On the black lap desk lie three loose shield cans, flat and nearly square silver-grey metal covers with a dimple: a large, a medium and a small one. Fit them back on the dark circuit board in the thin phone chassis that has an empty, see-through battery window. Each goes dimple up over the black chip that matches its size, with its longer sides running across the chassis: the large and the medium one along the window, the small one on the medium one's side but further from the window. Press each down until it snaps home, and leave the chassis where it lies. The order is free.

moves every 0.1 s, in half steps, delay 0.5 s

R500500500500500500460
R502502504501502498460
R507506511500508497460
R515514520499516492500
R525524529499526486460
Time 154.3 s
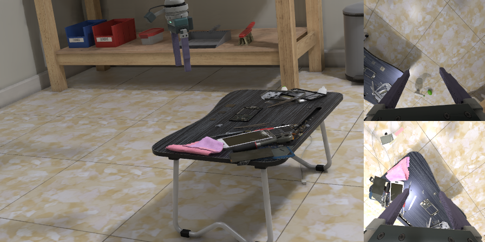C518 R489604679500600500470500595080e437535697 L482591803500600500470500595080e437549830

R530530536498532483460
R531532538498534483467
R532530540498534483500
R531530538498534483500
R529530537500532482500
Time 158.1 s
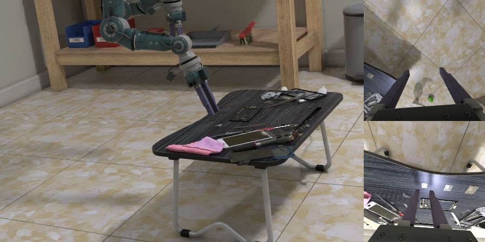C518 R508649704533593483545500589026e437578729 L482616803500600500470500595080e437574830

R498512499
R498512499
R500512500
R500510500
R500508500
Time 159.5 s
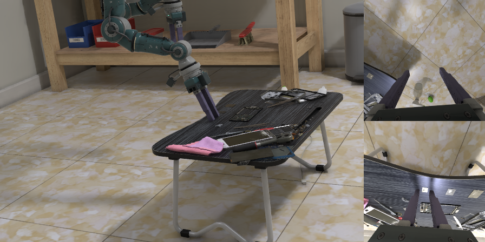C518 R508653703534593483546500589026e438578729 L482617803500600500470500595080e437574830

R498502499500500500486
hold
hold
R500502503
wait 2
R499502502500500500496
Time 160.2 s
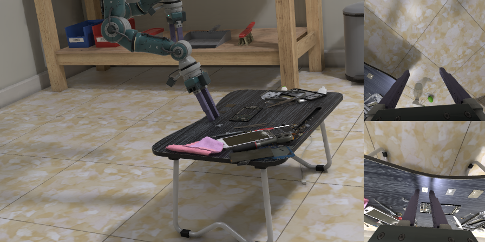C518 R508653703534593483546499589025e438578729 L482617803500600500470500595080e437574830

hold
hold
hold
R514484499
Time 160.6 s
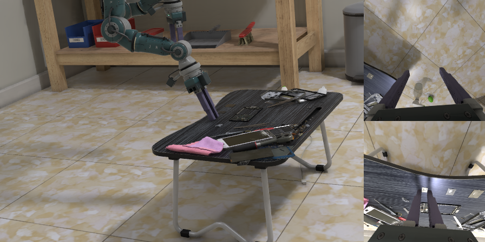C518 R508653703534593483546499589015e438578729 L482617803500600500470500595080e437574830

R535468495
R569470489500502500500
R587488486
R581506487499502502500
R559512489
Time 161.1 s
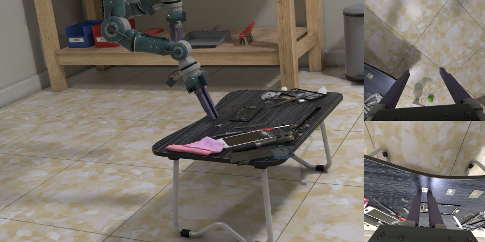C518 R508653703534593483546500589015e438578729 L482617803500600500470500595080e437574830

R528512495
hold
hold
hold
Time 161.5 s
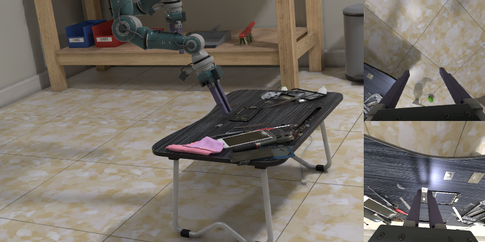C518 R522649701533593483547500588015e451577727 L483617803500600500470500595080e437574830

hold
R501500498
R500504497
R498504496501498498500
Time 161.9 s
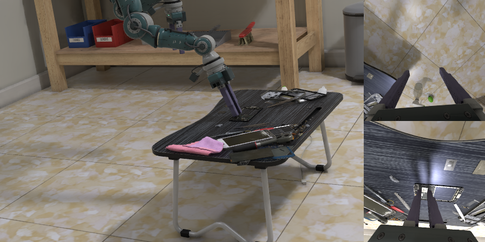C518 R526651700533593482547500588015e456576727 L482617803500600500470500595080e437574830

R498504496
R498504496
hold
R500502500
R500502500
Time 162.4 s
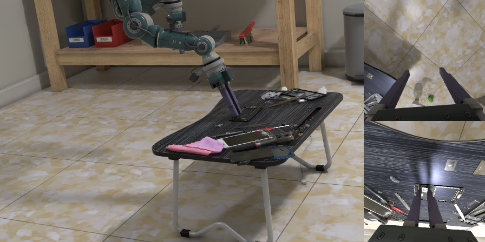C518 R526651700533593482547500588015e456576727 L482617803500600500470500595080e437574830

R498504499
R500504497
R500504497
R500500500
hold
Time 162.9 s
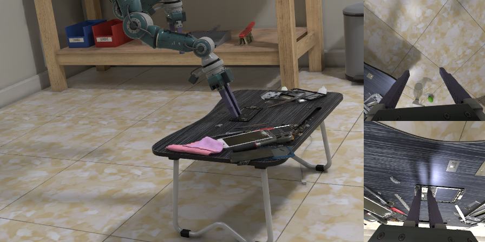C518 R525652699534593483546499589015e456576726 L482617803500600500470500595080e437574830

hold
hold
hold
hold
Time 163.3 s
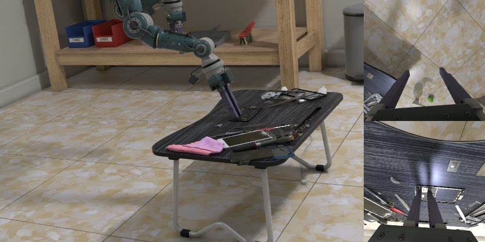C518 R525652699534593483546499589015e456576726 L482617803500600500470500595080e437574830

hold
R498500499
R498498499500500500514
R498498499500500500505
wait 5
R502496501
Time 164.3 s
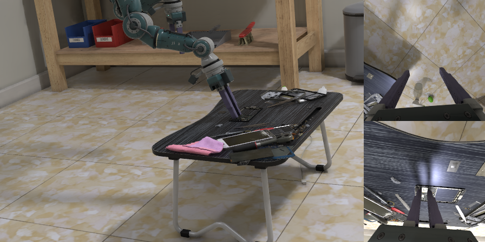C518 R525652699534593483546500589015e456576726 L482617803500600500470500595080e437574830

R503492500500500500487
hold
hold
hold
hold
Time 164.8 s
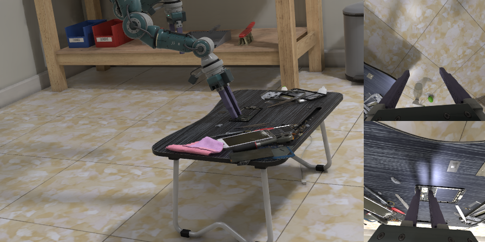C518 R525652699534593483546499589020e456576726 L482617803500600500470500595080e437574830

hold
hold
hold
R500502500
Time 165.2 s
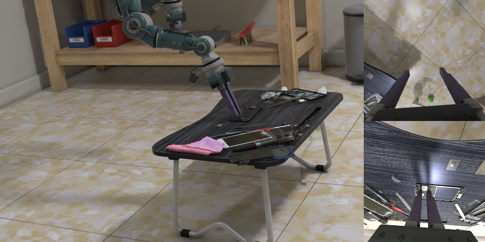C518 R525651699534593483546500589003e456576726 L482617803500600500470500595080e437574830

R499504502
R499506502
hold
R500504500
R501504498
hold
R500504500
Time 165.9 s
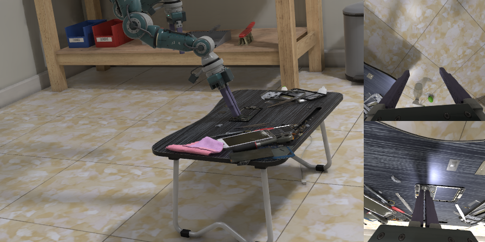C518 R525651699534593483546500589003e456576726 L482617803500600500470500595080e437574830

R500500500
hold
hold
hold
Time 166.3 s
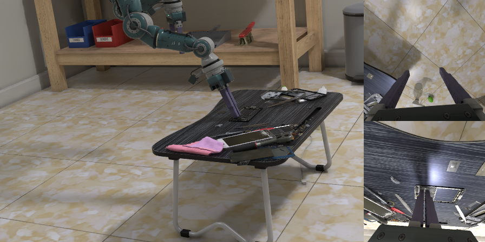C518 R525652699534593483546499589003e456576726 L482617803500600500470500595080e437574830

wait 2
R492484516
R482472537500500500529
R467474571
R459490593499502502500
R463508589
R475518565
